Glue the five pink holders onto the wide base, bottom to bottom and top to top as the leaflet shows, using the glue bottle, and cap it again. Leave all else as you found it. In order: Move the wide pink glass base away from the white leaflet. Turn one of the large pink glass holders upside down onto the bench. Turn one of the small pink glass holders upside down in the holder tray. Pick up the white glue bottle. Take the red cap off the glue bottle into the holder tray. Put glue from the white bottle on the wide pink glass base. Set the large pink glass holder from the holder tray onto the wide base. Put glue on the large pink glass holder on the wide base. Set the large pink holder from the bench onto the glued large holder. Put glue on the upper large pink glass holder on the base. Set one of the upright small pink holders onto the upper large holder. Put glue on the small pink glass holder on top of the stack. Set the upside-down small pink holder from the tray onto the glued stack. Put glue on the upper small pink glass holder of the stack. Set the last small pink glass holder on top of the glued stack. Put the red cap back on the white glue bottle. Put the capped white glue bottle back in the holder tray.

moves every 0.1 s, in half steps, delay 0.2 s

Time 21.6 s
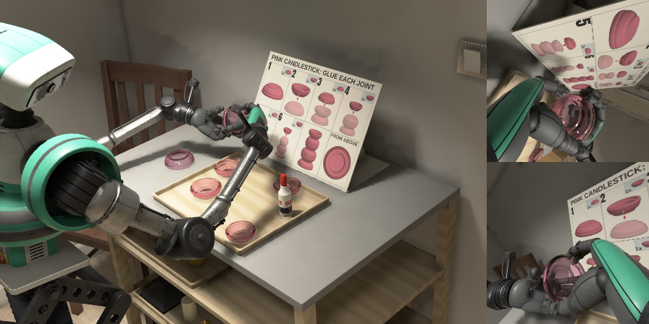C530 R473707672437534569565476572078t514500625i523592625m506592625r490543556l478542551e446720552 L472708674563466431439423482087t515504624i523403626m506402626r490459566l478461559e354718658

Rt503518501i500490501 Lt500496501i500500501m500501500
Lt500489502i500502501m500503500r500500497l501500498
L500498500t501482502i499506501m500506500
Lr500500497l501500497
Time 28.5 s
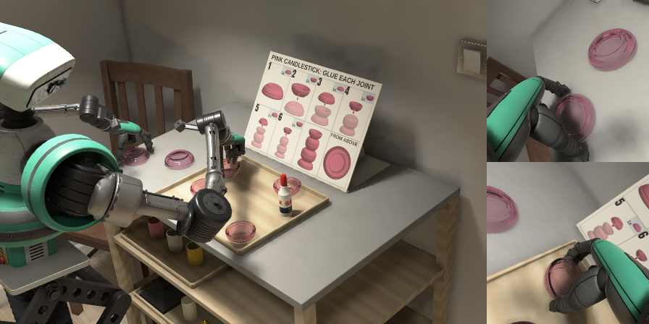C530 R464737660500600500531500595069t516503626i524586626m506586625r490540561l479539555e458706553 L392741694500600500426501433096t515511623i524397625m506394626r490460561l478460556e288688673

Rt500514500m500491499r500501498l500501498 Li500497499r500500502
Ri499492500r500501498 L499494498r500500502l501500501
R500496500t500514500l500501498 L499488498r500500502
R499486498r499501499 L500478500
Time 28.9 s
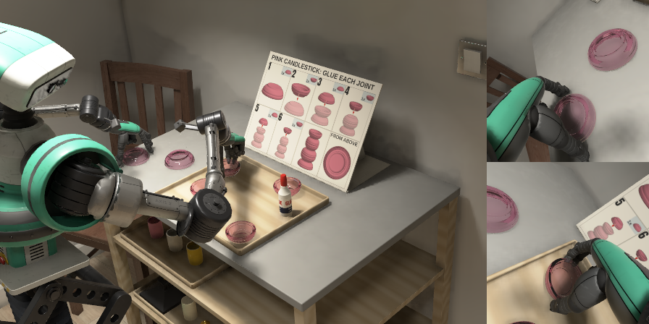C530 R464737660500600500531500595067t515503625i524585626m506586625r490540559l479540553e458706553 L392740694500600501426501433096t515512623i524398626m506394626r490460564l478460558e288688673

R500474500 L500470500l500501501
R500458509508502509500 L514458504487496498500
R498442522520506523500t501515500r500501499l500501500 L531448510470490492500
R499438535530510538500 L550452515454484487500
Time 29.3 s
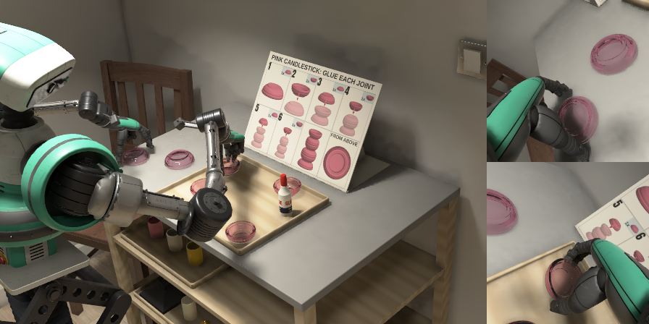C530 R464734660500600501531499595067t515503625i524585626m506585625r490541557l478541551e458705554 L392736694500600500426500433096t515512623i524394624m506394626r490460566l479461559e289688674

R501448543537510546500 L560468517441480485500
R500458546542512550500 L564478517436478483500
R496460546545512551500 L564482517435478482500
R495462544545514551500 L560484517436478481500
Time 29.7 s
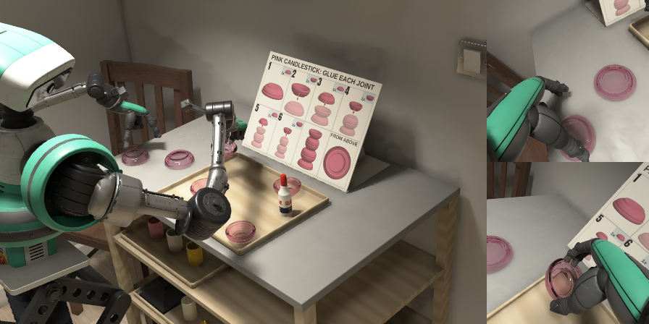C530 R463723667477595520537490592067t515503625i524585626m506585625r490542556l478542551e457706555 L401728695510595471433485428096t515512623i524394624m506394626r490460566l479461560e298695676

R493462545545514551500 L557486516437478482500
R494464547542512550500 L557486516436478483500
R492464548542512550500e466524521 L559486515436478483500
R493470541535512542500e478514514 L555490513437476482500
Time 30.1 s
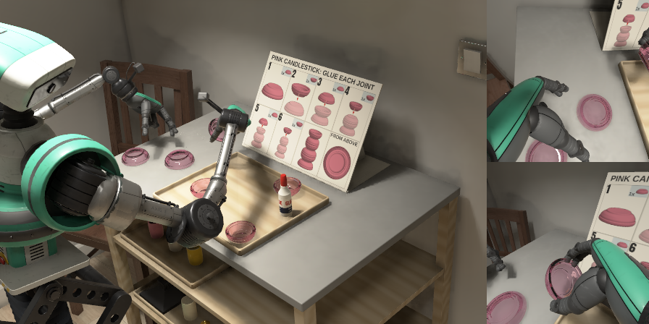C530 R461714678450570550552478583067t515503625i524585626m506585625r490542556l478542551e451713556 L415723697528570434440459431096t515512623i524394624m506394626r490460566l479461560e313703676

R496480530527508531500e489506509 L556490510437476482500
R498488517516504516500e496500505 L557490507437476482500
L560490505436478483500
R498496501501502502500 L563490506436478483500
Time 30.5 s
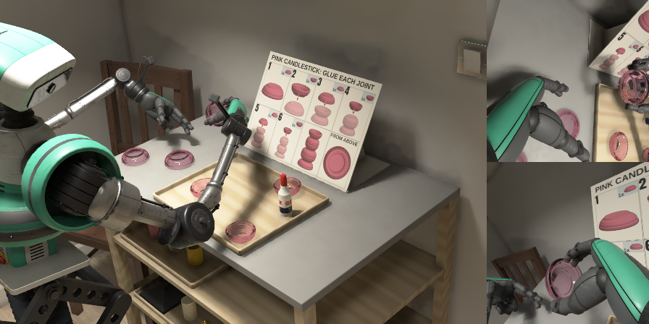C530 R460707687437538568564476573067t515503625i524585626m506585625r490542556l478542551e446716560 L428719699546530416444437447096t515512623i524394624m506394626r490460566l479461560e326708674

L565486502437476482500
L556488501447480484500
L541490500459486489500
L523492501476492495500
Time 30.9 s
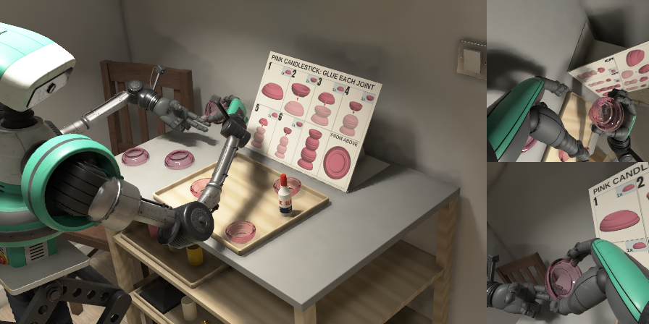C530 R460706688437534570566476571067t515503625i524585626m506585625r490542556l478542551e446716560 L442715700560484422442424471096t515512623i524394624m506394626r490460566l479461560e338712670

L509496500
L500498500500498500500
hold
hold
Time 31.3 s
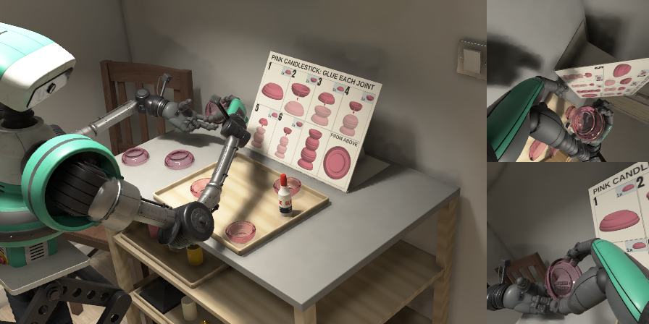C530 R460706688437535570566476571067t515503625i524585626m506585625r490542556l478542551e446716560 L448713701564466431440422482096t515512623i524394624m506394626r490460566l479461560e342713668

hold
hold
R499498498
hold
R499498498
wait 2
L507494492t500495501i500504501m500504500
L514488481499500498500i500505501m500505500
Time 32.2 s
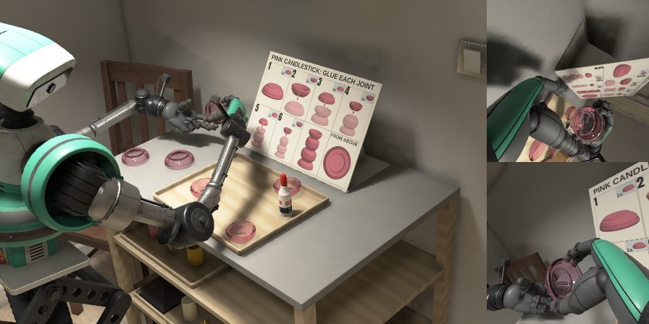C530 R460706688437535570566476571067t515503625i524585626m506585625r490542556l478542551e446716560 L448713701564467431440422481096t515512623i524394624m506394626r490460566l479461560e342714668

L527482466
Rt500516500i500493499m500491498r500501499 L534478458t500496501i500498499m501500500
L534478458t500491502i500499499m500502500r500499498l500499498
L529482465t500501501i500495499m501500500r500499500l501500500
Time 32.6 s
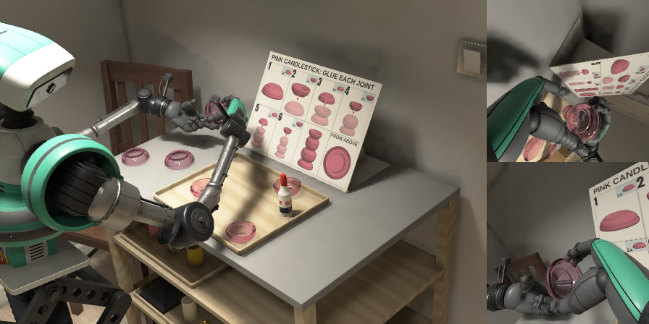C530 R460706688437535570566476571067t515503625i524585626m506585625r490542556l478542551e446716560 L453710695564466431439423482091t515507624i523403627m506398626r490460566l479461560e343715666

L521488477t500496501i500496499m500504500r500500499l500500499
L513490486t500491502i500499500m500506500r500500497l500500498
L506496494t500486502i500504501m500508500r500500497l501500497
Lt500506499i500497499m500497500r500500502l500500501
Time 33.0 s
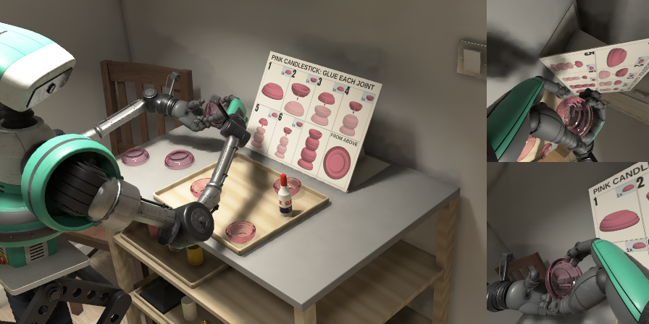C530 R460706688437535570566476571067t514503625i524584625m506585625r490543556l478542551e446716560 L457707690564466431439423482087t515503625i523401626m506400626r490460565l479461559e345716665

Li501495498r500500502l500500502
Lt500513497i501493498r500500502l500500502
Lt500503499i500497499m500503500r500500501
Rt502516500i499494500 Lt500494500i500503499m500510500
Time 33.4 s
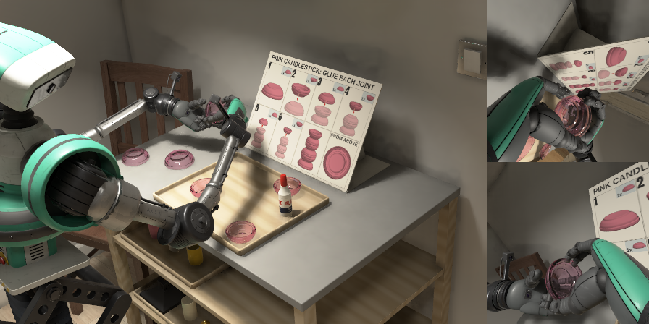C530 R460706688437535570566476571067t514503625i524584625m506585625r490543556l478542551e446716560 L458707689564466431439423482088t515504625i524402627m506400626r490460565l479461559e345716665

Lt500489500i500508500m500511500
Lt500490500i500507499m500511500
Lt500491499i500508499m500502500
Lt500492500i500509500m500498500
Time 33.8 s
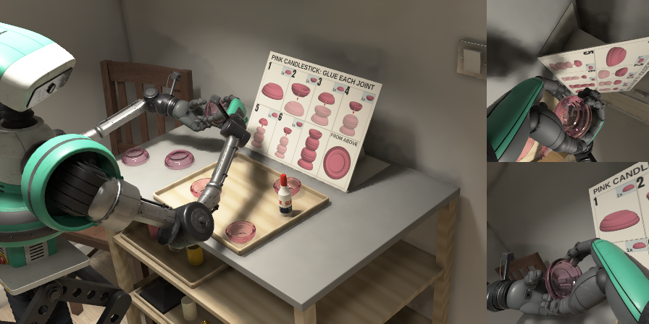C530 R460706688437534570566476571067t515503625i524585625m506585625r490543556l478542551e446716560 L458707689564466431439423482073t515496625i524407626m506409626r490460566l479461559e345716665

Lt500499500i500499500m500502499
Lt501493500i500502500m500507499r500500499l500500499
Lt501486500i499506501m500509499r500500497l500500497
Lt501483499i499508500m500509499l501500497
Lt501482499i499510500m500511499r500500497
Lt501483499r500500497l501499498
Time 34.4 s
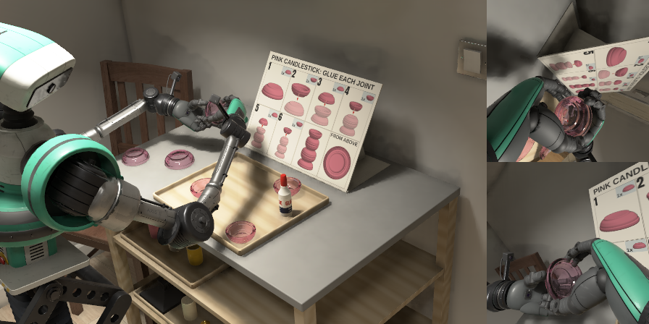C530 R460706688437535570566476571067t515503625i524585625m506585625r490543556l478542551e446716560 L458707689564466431439423482068t515493625i524409626m506410625r490460564l479461557e345716665

Ll500500498
Lr500500497l500500498
Lr500500497l500500498
hold
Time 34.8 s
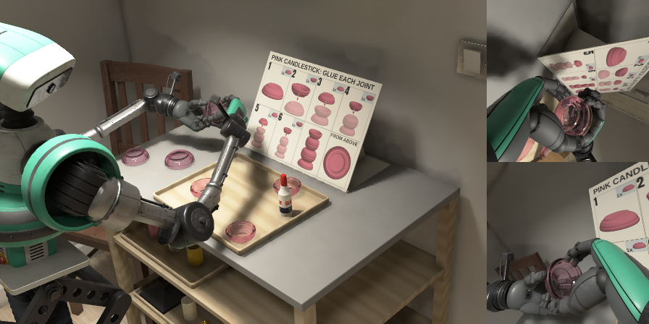C530 R460706688437535570566476571067t515503625i524585625m506585625r490543556l478542551e446716560 L458707689564466431439423482068t515493625i523410625m507411625r490460561l479460555e345716665

Lr500499498l500499498
L499496498
hold
Lr499499499l500499499
